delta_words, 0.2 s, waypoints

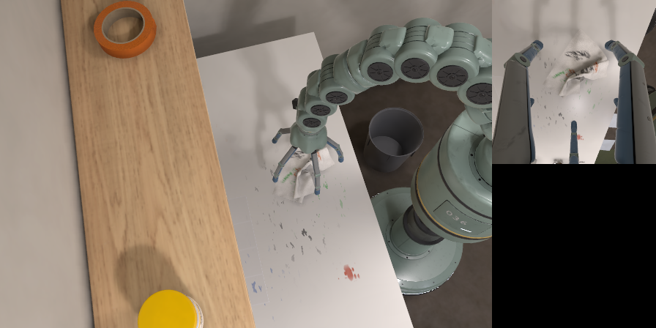R 87 1245 482, -2 100 -5, 80 -2 -60, 182, tips 0 -101 192, 95 -31 191, 59 81 192, -59 81 192, -95 -31 191. Camera 1341, -6 93 35, 100 6 0

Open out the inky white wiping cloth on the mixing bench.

R right 20 down 11 away 6 tipaway 1 cw 11 close 21t500515500i484505501m491488500r509488500l516505501
